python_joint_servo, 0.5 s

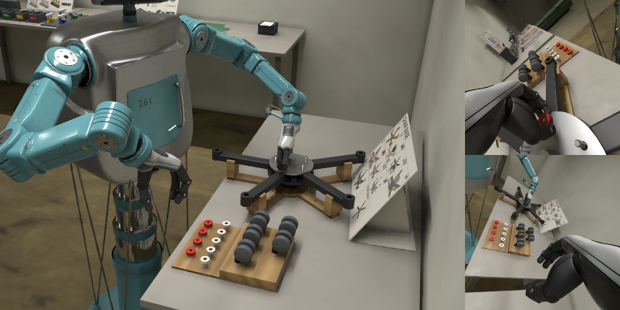R joints 61 57 -31 85 99 -96 -51, 472 -345 370, 0 0 -100, 26 97 0, 46, tips 15 16 125, 23 77 125, 6 77 126. L joints -5 68 -15 103 95 -50 -61, 343 362 110, -1 1 -100, -46 89 1, 19, tips 16 -28 124, 24 -59 125, 6 -63 124. Torso joints 388. Base. Camera 1116 -998 941, -52 72 -46, 80 59 2
right.servo_j([1.067, 0.987, -0.544, 1.486, 1.735, -1.678, -0.897])
right.gripper.move(0.046)
right.move_thumb(0.015, 0.016, 0.125)
right.move_index(0.023, 0.077, 0.125)
right.move_middle(0.006, 0.077, 0.126)
left.servo_j([-0.088, 1.188, -0.260, 1.792, 1.665, -0.876, -1.065])
left.gripper.move(0.019)
left.move_thumb(0.016, -0.028, 0.124)
left.move_index(0.024, -0.059, 0.125)
left.move_middle(0.006, -0.063, 0.124)
torso.move(0.388)
base.move(0.000, 0.000, 0.000)

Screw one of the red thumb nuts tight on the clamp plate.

right.servo_j([1.066, 0.987, -0.543, 1.485, 1.736, -1.678, -0.899])
left.servo_j([0.485, 0.943, -0.589, 1.448, 1.604, -1.690, -1.976])
left.gripper.move(0.003)
left.move_thumb(0.014, -0.040, 0.121)
left.move_index(0.023, -0.053, 0.123)
left.move_middle(0.006, -0.058, 0.122)
